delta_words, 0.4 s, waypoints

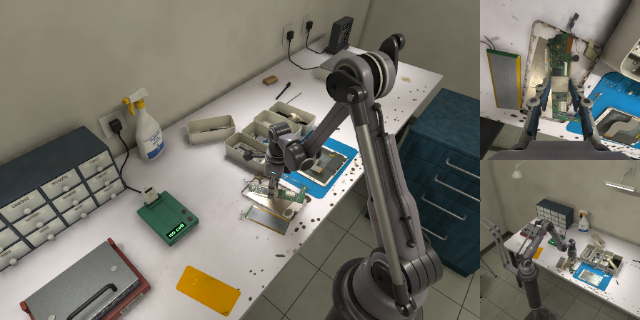R 103 736 600, 0 100 1, 30 -1 95, 35. Camera 757, 0 71 71, 100 1 0

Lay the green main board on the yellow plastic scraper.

R left 1 away 1 close 7
